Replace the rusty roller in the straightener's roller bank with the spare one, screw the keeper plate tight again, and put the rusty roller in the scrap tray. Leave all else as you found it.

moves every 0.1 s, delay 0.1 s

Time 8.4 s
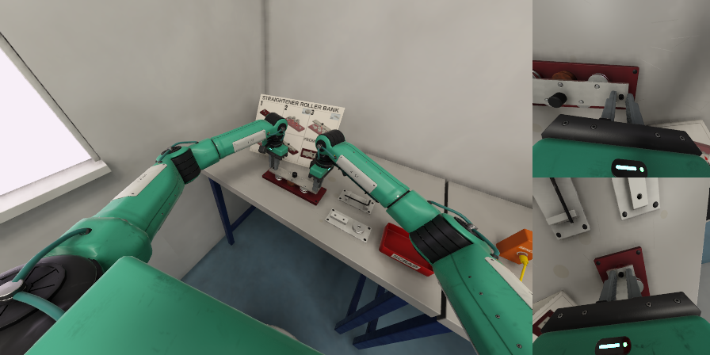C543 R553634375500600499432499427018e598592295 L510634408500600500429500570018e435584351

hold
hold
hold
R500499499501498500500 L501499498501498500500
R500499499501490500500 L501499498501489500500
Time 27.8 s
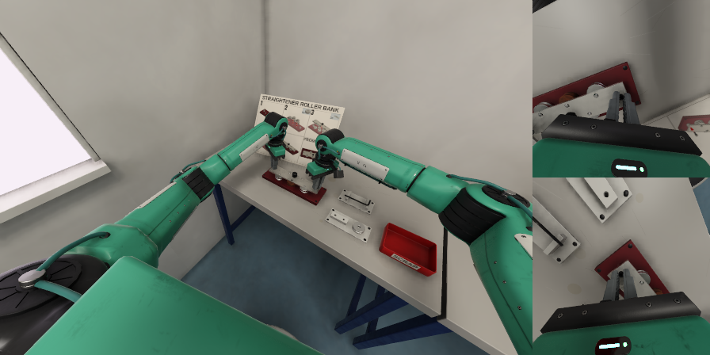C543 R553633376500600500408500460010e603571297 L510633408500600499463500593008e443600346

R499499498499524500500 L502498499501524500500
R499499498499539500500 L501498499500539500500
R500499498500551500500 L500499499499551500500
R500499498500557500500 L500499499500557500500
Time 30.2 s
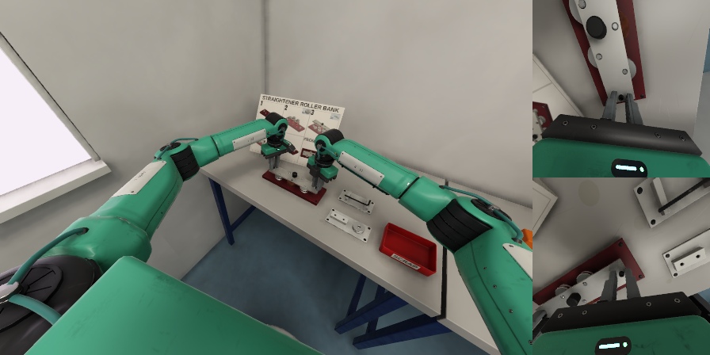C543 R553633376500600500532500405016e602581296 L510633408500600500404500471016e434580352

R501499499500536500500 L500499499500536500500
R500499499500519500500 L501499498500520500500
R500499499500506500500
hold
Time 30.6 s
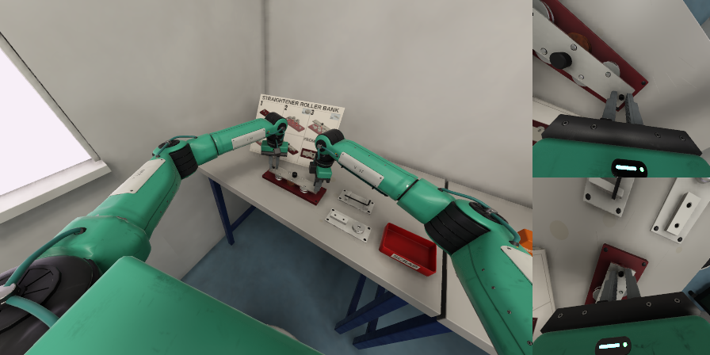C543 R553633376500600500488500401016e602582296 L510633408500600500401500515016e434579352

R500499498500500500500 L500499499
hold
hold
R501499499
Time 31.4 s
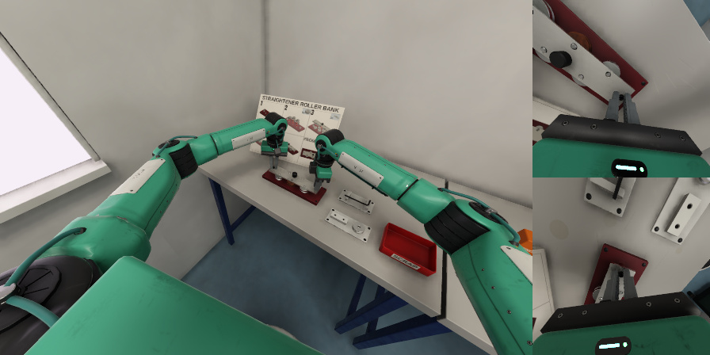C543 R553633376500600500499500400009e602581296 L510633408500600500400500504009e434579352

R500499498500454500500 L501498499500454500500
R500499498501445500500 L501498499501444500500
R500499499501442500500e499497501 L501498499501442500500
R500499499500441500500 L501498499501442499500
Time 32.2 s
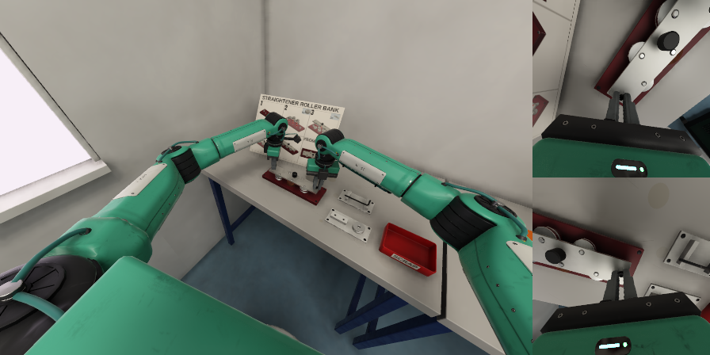C543 R553633375500600499600500505009e603577297 L510633408500600500502500400008e435584351

R499499499501441500500 L501498498500442499500
R499499499501441500500 L501498498501442499500
R499499499501441500500 L501498498501441499500e507510498
R499499499501441501500 L501498498500441499500
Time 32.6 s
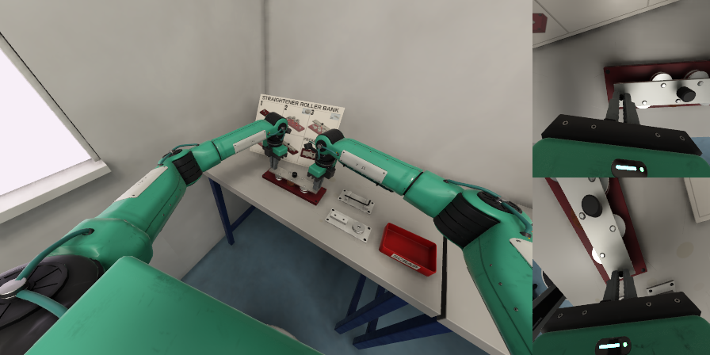C543 R553633375501600500560500580009e603574297 L510633408500600500578500437008e436587350

R498499499500441501500 L501498498500441499500
R498499499500442500500 L501498498500442500500
R498499498501442500500 L501498498500442499500
R498499498500441501500 L502498498501442499500
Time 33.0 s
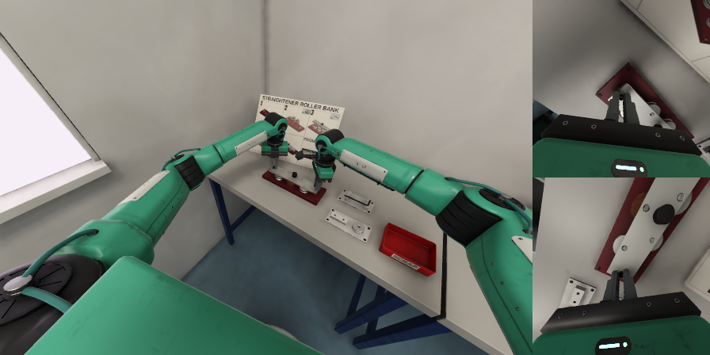C543 R553633376501600500478500598009e603573297 L510633408500600500598500520008e437591349

R498499498500441501500 L502498498501442499500
R498499498500441500500 L502498498500441499500e511511497
R498499498500441500500 L502498498500441499500
R498499498500441500500 L502497498501442499500
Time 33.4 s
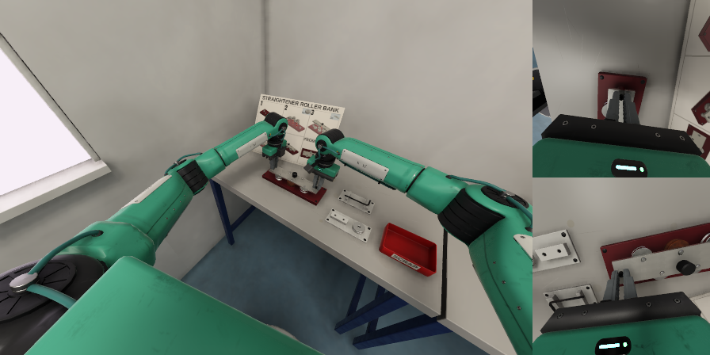C543 R553633376500600500411500545009e603571297 L510633408500600500548500588008e440595348

R499499497500441500500 L502497498501442499500
R499499497500447500500 L502497498500447499500
R499499497500458500500 L502497499500458499500
R499499497500472500500 L502497499501472499500
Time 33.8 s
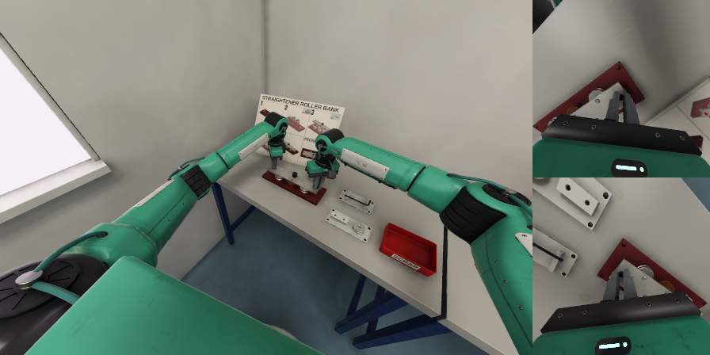C543 R553633376500600500406500466009e603570297 L510633408499600499469500595008e442598347

R499499497500487500500 L502497499501488499500
hold
hold
R501499498500500500500 L500498498500500500500
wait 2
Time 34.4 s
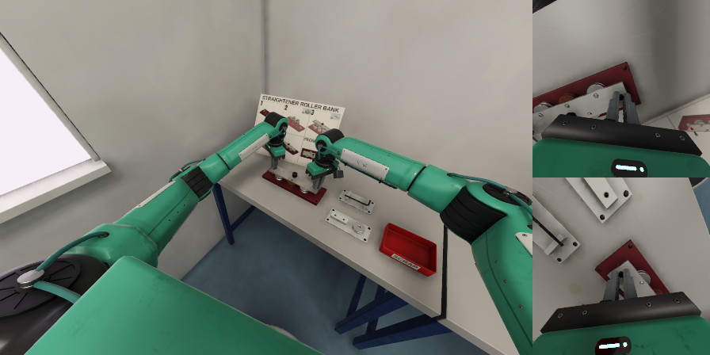C543 R553633376500600500409500460009e603570297 L510633408499600500463500593008e442599346

hold
R501499498500500500500 L500498498500500500500
hold
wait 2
R501499498500503500510 L501498498500502500510
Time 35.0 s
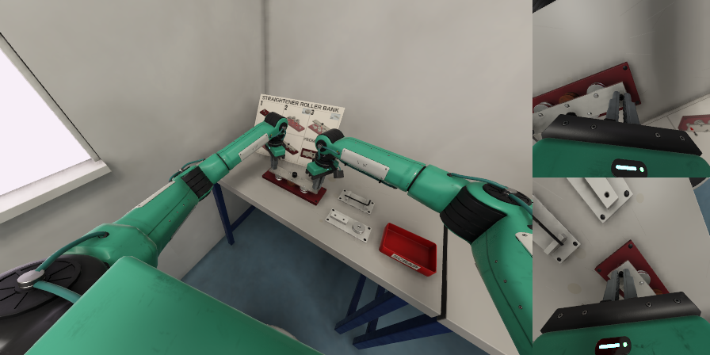C543 R553633376500600500409500459009e603570297 L510633408500600500463500593008e442599346

R500499498499512500507 L501498498500512500508
R499499498499524501500 L502498499500523500500
R499499498500540501500 L501498500500539500500
R500499498500552500500 L500499499500552500500
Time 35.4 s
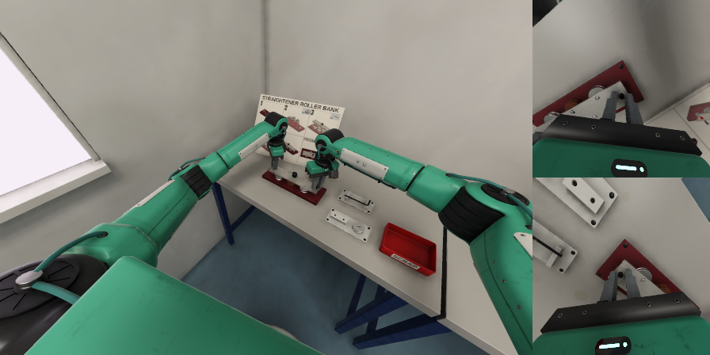C543 R553633376500600500400500493016e603570297 L510633408500600500496500600016e441597347

R501499499500557500500 L500499498500557500500
R500499499500558500500 L500499498500558500500
R500499498500559500500 L500499499500559501500
R500499498500559500500 L501498499500559500500
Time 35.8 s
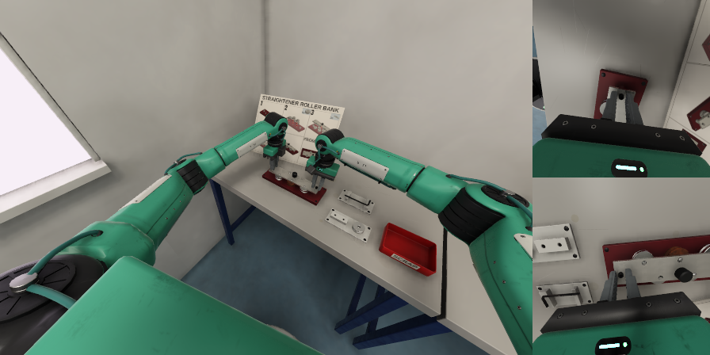C543 R553633376500600500430500571016e603571297 L510633408500600500574500568016e439592349

R501499499500559500500 L500499498500558500500
R501499499500559501500 L500499499500558500500
R500499499500558501500 L500499499500559501500e502494502
R501499498500559500500 L500499498500559501500
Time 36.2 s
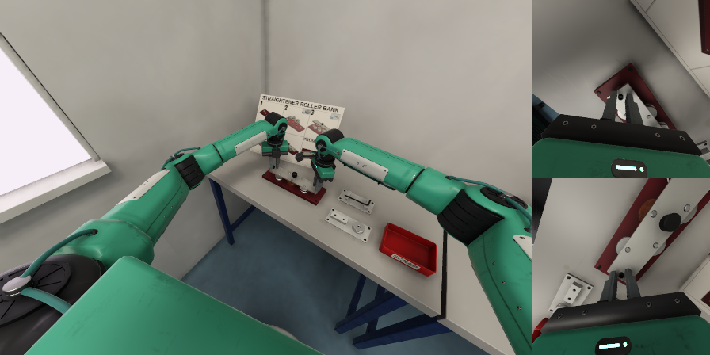C543 R553633376500600500509500600016e603572297 L510633408500600500599500487016e437589350

R500499498500559500500 L501498498500558500500
R500499499500559500500 L500498499500559500500
R500499499500558500500 L500499499500559500500
R500499499500558500500 L500499499500558500500
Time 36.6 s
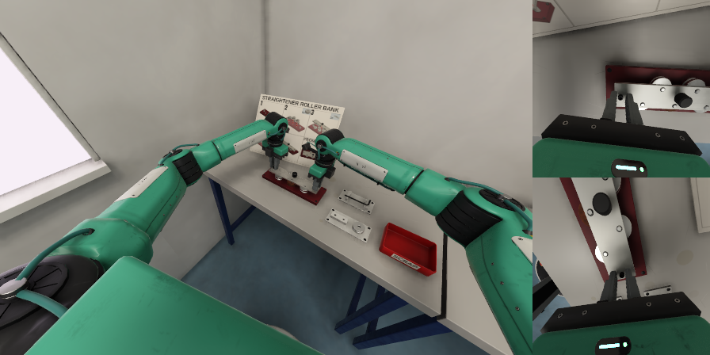C543 R553633376500600500582500557016e603574297 L510633408500600500554500416016e436585351

R501499498500559500500 L500499498500558501500
R501499498500558500500 L500499498500558501500
R501499498500558500500 L500498499499559500500
R500499499500559500500 L500498499499559500500
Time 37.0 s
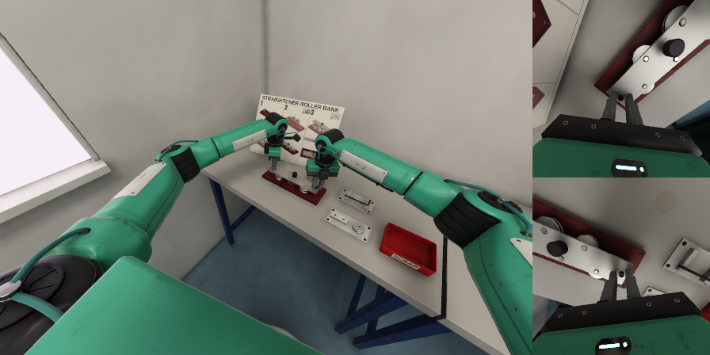C543 R553633375500600500596500474016e603575297 L510633408500600500470500405016e435582352

R500499499500559500500 L500499498500559501500
R500499499500559500500 L500499498500559501500e504497501
R500499498500559501500e496510500 L501498499500558500500
R500499498500557501500 L501499499500556500500
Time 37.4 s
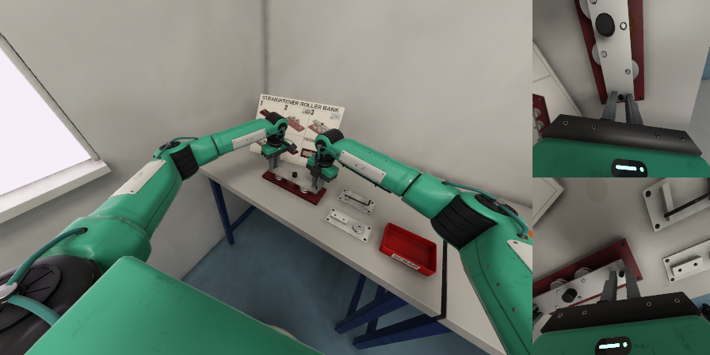C543 R553633376500600500541500409016e602578296 L510633408500600500408500461016e434580352

R501500498500547500500 L500499499500548500500
R501499499500535500500 L500499498500536501500
R500499499500520500500 L500499498500520500500
hold
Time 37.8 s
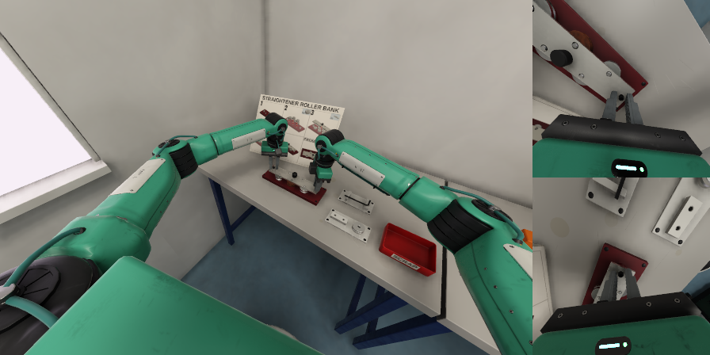C543 R553634376500600500488500401016e602580296 L510634408500600500401500515016e434579352

hold
hold
R501499498500489500484 L500498499500489500484
R501499498500476500500 L500498499500476500500
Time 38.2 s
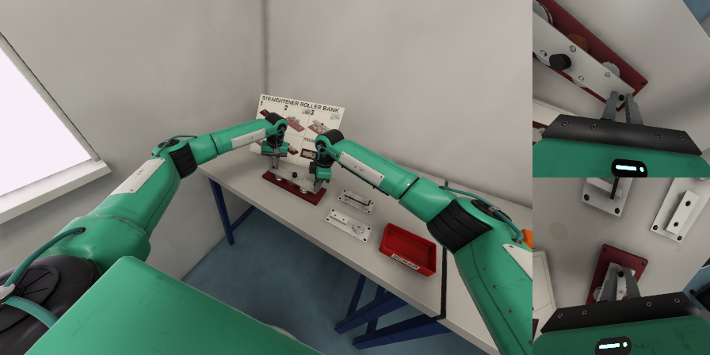C543 R553634376500600500499500400009e602580296 L510634408500600500400500504009e434579352

R500499499500461500500 L501499499500460500500
R500499498500448500500 L501499499500448500500
R500499498500442500500 L501499499500443500500e507508499
R500499499500442500500 L501498499501442500500
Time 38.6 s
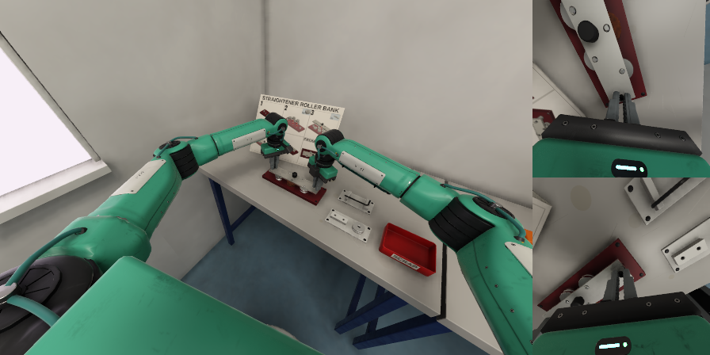C543 R553633376500600499568500427009e602577297 L510633408500600500425499434009e435581352

R500499499501442500500 L501498499501441500500
R500499499501441500500 L501498499501441499500
R500499499501441500500 L501498499501442499500
R500499499501442500500 L500498498501442499500
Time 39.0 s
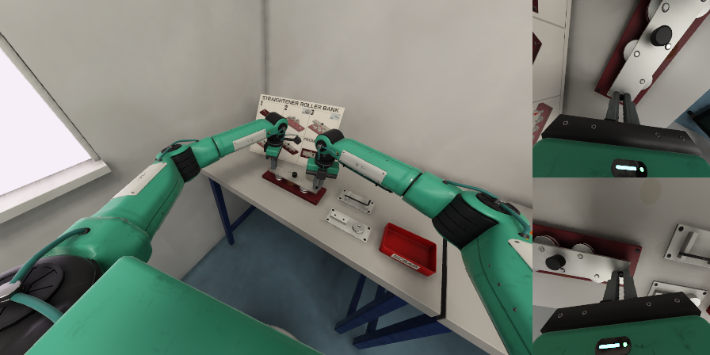C543 R553633376500600500600500495009e603575297 L510633408500600500491500400009e435583352

R499499499501442500500 L501498498501442499500
R499499499501441500500 L501498498500441499500e507510498
R499499499501441500500 L501498498500441499500
R499499499500441500500 L501498498500442499500
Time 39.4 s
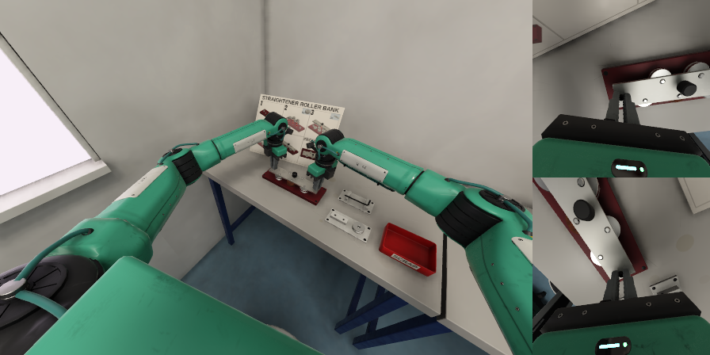C543 R553633375500600500560500580009e603573297 L510633408500600500578500438009e436587351

R499499499500442500500 L501498498500442499500
R498499499500441500500 L501498498500441500500
R498499498500441501500 L501498498500441500500
R498499498500441501500 L501498498501442499500
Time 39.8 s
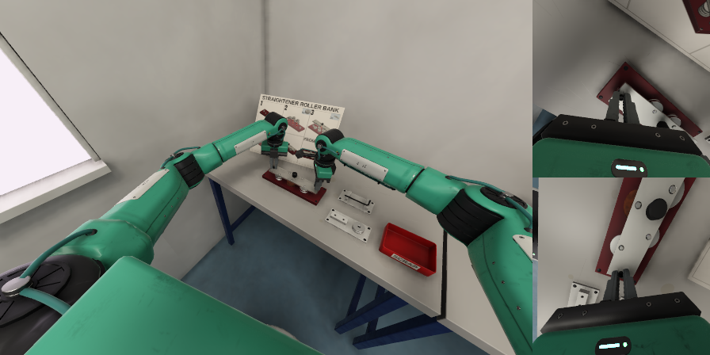C543 R553633376501600500488500599009e603572297 L510633408500600499600500509009e437589350

R498499498500441501500 L502498498501442499500
R498499498500441500500 L502498498501442499500e510511497
R498499498500441500500 L502498498500441499500
R498499498500442501500 L502498498500441499500
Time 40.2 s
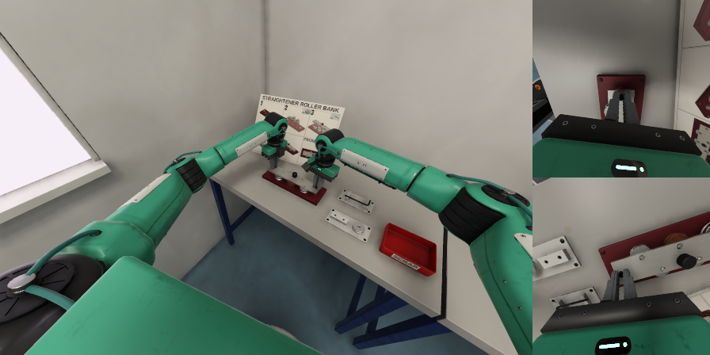C543 R553633376501600500411501545009e603570297 L510633408500600500548501588009e439594348

R499499497500442501500 L502498498501442499500
R499499497500443501500 L502498498501444499500
R499499497500452500500 L502498498501452499500
R499499497500464500500 L502498499501464499500
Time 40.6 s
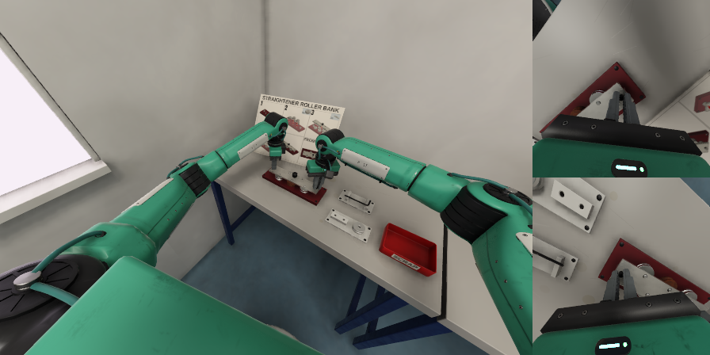C543 R553633376500600500403500478009e603570297 L510633408499600500480500598009e441597347

R499499497500480500500 L502498499501481499500
L502498499500494499500
hold
hold
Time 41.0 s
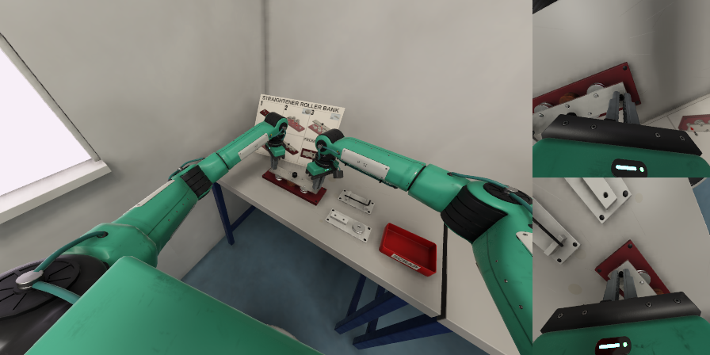C543 R553633376500600500408500461009e603569297 L510633408500600499463500593009e442598347

R501499498500500500500 L500499498500500500500
hold
hold
hold
R501499498500500500500 L500499498500500500500
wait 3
R500499498500502500510 L501498498500502500510
